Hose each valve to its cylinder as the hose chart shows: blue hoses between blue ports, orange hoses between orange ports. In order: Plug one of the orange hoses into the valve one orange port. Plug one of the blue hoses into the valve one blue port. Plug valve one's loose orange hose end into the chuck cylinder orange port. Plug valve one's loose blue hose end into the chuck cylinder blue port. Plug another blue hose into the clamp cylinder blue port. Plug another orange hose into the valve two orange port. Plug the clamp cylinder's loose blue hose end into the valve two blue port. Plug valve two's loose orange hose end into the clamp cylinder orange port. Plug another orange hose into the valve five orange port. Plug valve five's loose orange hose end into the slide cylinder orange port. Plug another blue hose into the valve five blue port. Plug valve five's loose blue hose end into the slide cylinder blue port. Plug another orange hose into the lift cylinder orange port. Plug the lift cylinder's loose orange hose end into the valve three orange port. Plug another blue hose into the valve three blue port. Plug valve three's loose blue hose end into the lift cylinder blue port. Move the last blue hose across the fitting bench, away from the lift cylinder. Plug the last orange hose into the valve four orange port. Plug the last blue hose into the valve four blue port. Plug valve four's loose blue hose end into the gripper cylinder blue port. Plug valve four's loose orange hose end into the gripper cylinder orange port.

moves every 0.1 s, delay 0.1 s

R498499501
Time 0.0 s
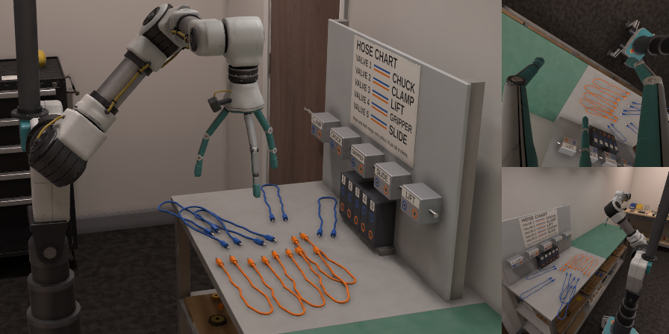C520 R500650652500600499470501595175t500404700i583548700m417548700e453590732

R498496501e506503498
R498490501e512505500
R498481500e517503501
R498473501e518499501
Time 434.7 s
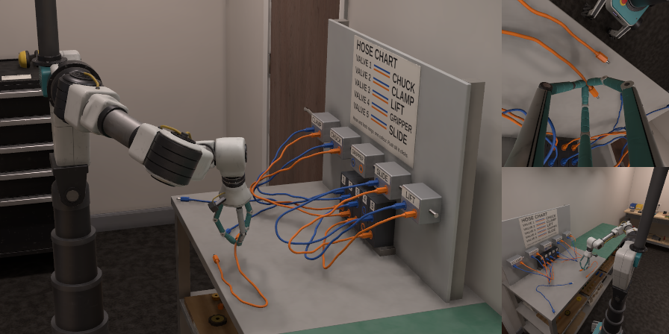C520 R495738760506596527472476593002t500495699i510505697m495502698e462642657

R500478513500532500500
R503475514500530500500
R509466517500526500500
R515457520500522500500e519487518
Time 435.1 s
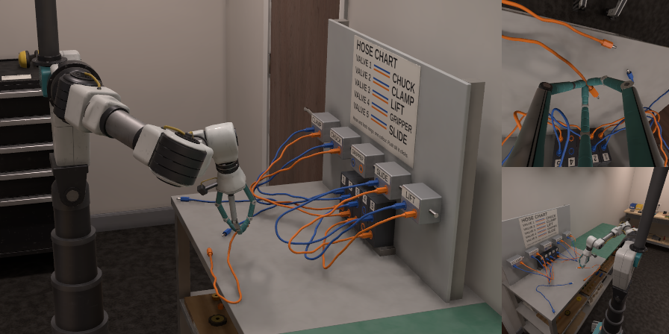C520 R497730763516596523508476597002t500495699i510504697m495502698e465643659

R522447523500519500500e522481521
R526442525500516500500e523477523
R528442526500514500500e523475525
R531446525499513500500e523477528
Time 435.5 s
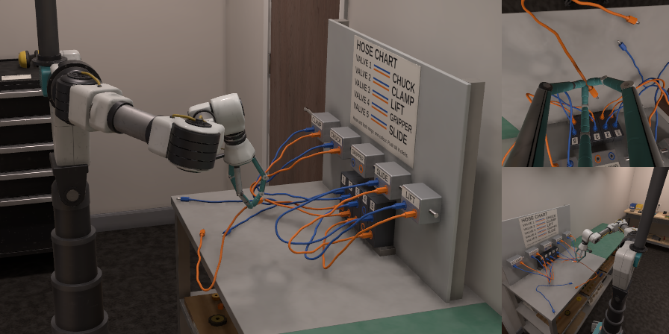C520 R505713771521596519529476592002t500495699i510504697m495502698e472638667

R537461523499513500500e521484528
R544479521500512500500i486493494e518492526
R552503518500512500500e517501527
R558518515500511500500
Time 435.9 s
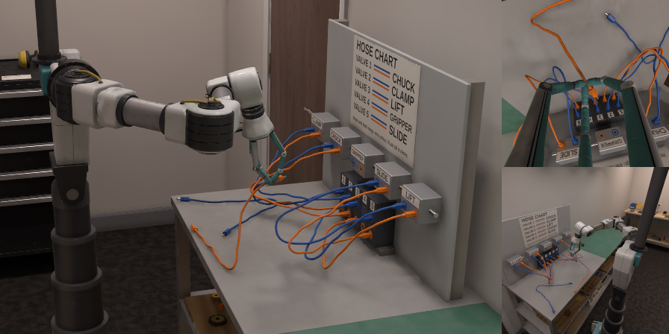C520 R519701778523596515543476587002t500495699i510504697m495502698e481632677

R561526514500511499500
R561529513500511499500
R560529511500511499500
R559528508500511499500i486493494e512513531
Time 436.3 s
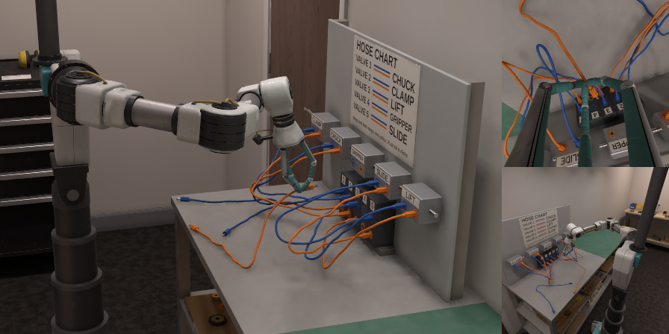C520 R541710782524596512554477581002t500494699i510504697m495502698e487635688

R554528505500510499500e510512529
R549527502500509498500e508513527
R537528500500507498500e505514521
R527530500500505498500
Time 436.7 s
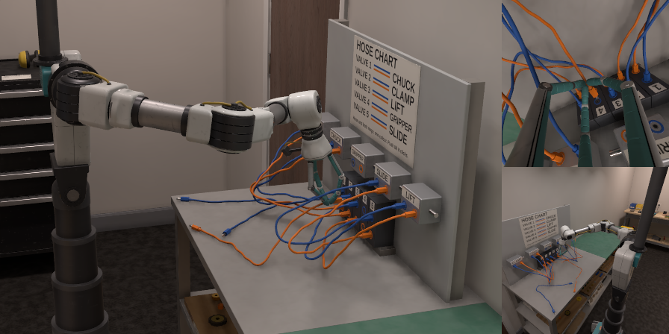C520 R559720784525596509564477574002t500494699i510504697m495502698e491639700

R516532501
R508534502500501499500
R504533502
R502531501
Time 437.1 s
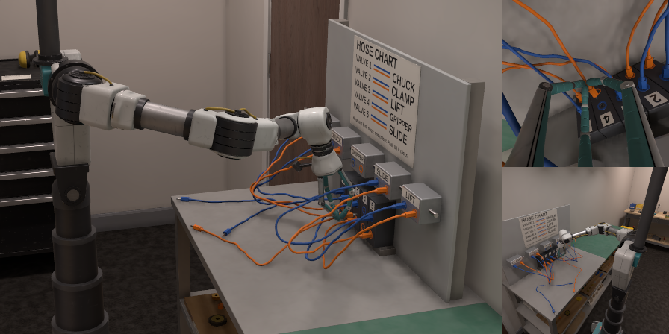C520 R566731784526596508566477572002t500494699i510504697m495502698e492645705

R502524502
R501517501
R501508502
hold
